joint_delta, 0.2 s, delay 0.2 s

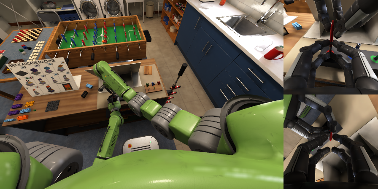R joints -38 43 7 54 132 131 123, 533 153 886, 0 0 -100, 68 73 0, 9, tips 18 -13 147, 18 12 147, -18 9 146, -18 -9 146. L joints -19 -34 23 94 108 35 -30, 510 166 830, 93 14 -34, 15 -99 0, 2, tips 18 9 146, 18 -9 146, -18 -6 145, -18 4 145. Torso joints 717. Base. Camera 98 -9 1546, 49 -8 -87, -16 -99 0

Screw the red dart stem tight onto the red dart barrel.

R491518520435532448026505t500499500i500503499m500505501r500495501 L500500500500500500500498t500481490i499528484m500526484r500474483 B500500500
